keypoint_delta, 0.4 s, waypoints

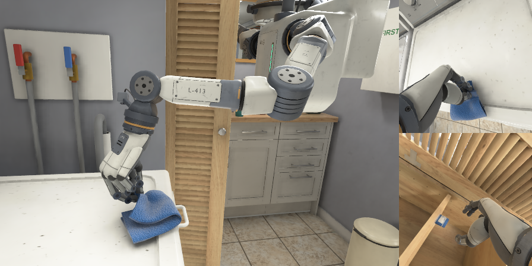R -143 86 1127, -98 12 -16, 16 1 -99, 59, tips 15 10 124, 24 84 126, 6 83 125, -10 40 66, -22 39 59. L -129 263 465, 26 94 22, 72 -34 61, 0, tips 14 -35 126, 24 -49 125, 5 -52 126, -10 -42 56, -22 -41 51. Camera 1256, 1 26 96, 100 -4 0

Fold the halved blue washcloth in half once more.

R500500500499500504500500496t500499500i500500500m500500500r500500500l500500500 L486519493516491509523491516t502483495i498507497m500508496r500498499l500500499
